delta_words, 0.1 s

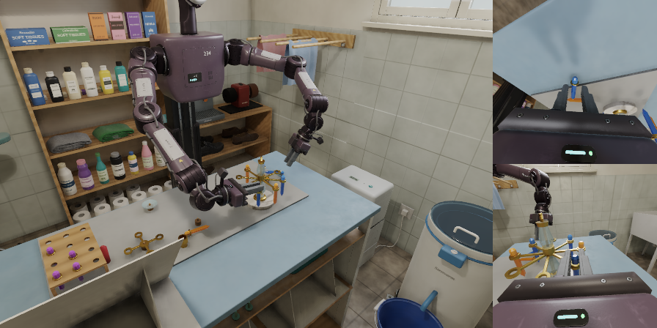R 48 571 853, 86 8 50, 50 -4 -87, 14. L 194 638 1152, -45 89 -9, 20 0 -98, 25. Base. Camera 1521, 1 49 87, 100 -1 0

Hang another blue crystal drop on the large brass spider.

R down 2 tipaway 0 open 11 L near 1 tipaway 0 B500500500
